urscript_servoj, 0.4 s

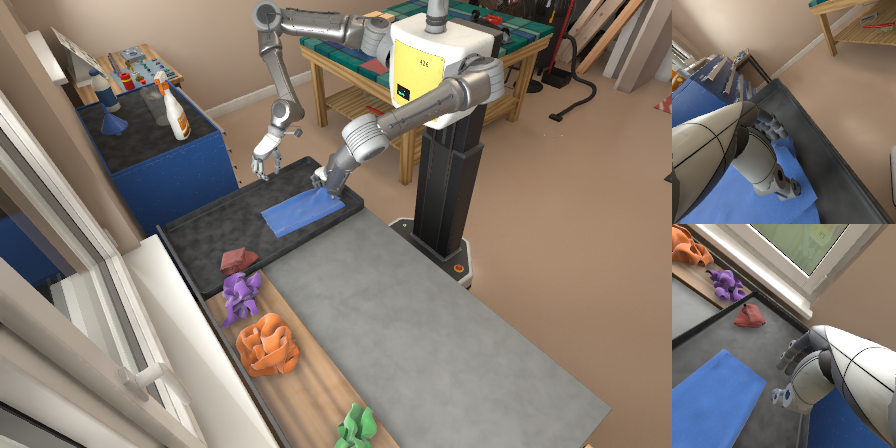R joints 92 64 -125 124 24 -50 114, 605 -227 184, 0 0 -100, 100 0 0, 30, tips 15 28 134, 25 74 135, 7 74 135, -11 74 132. L joints 88 8 -129 89 -38 -9 131, 401 -176 24, 0 -4 -100, 1 100 -4, 73, tips 11 -7 135, 24 -93 136, 6 -100 135, -11 -97 131. Torso joints 796. Base. Camera 1026 860 1061, -37 -59 -72, -81 59 -7
servoj([1.5992, 1.1219, -2.1771, 2.1614, 0.4112, -0.8718, 1.9962]) # right
rq_move(181) # right
set_thumb([0.015, 0.028, 0.134]) # right
set_index([0.025, 0.074, 0.135]) # right
set_middle([0.007, 0.074, 0.135]) # right
set_ring([-0.011, 0.074, 0.132]) # right
servoj([1.5364, 0.1477, -2.2566, 1.5520, -0.6661, -0.1602, 2.2840]) # left
rq_move(76) # left
set_thumb([0.011, -0.007, 0.135]) # left
set_index([0.024, -0.093, 0.136]) # left
set_middle([0.006, -0.100, 0.135]) # left
set_ring([-0.011, -0.097, 0.131]) # left
set_torso([0.796])
set_base([0.000, 0.000, 0.0000])

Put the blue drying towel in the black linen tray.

rq_move(179) # right
set_thumb([0.014, 0.027, 0.134]) # right
set_middle([0.007, 0.075, 0.135]) # right
servoj([1.5201, 0.1644, -2.2514, 1.5590, -0.6790, -0.1631, 2.2737]) # left
rq_move(34) # left
set_thumb([0.010, 0.003, 0.134]) # left
set_index([0.024, -0.105, 0.136]) # left
set_middle([0.006, -0.105, 0.135]) # left
set_ring([-0.011, -0.105, 0.131]) # left
